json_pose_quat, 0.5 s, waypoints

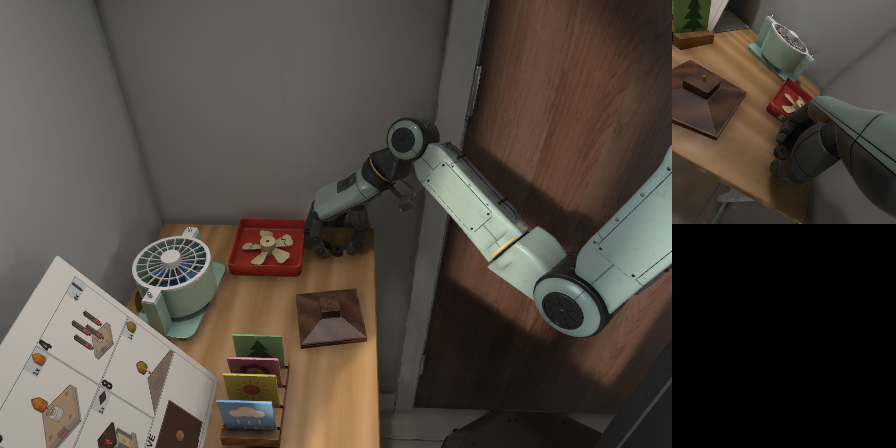R 491 -285 769, 0 0 -100, 100 0 0, 30, tips 20 31 149, 31 80 150, 8 81 150, -13 49 80. Base. Camera 468 411 1426, 3 -76 -65, -100 -4 0
{"arm": {"position": [0.491, -0.285, 0.769], "rotation": [0.001, 0.706, 0.708, -0.002], "gripper": 0.030, "thumb": [0.020, 0.031, 0.149], "index": [0.031, 0.080, 0.150], "middle": [0.008, 0.081, 0.150], "ring": [-0.013, 0.049, 0.080]}, "base": [0.000, 0.000, 0.000]}

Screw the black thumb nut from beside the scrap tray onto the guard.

{"arm": {"position": [0.491, -0.286, 0.769], "gripper": 0.016, "thumb": [0.020, 0.039, 0.149], "index": [0.031, 0.073, 0.150], "middle": [0.008, 0.072, 0.150], "ring": [-0.013, 0.049, 0.079]}}
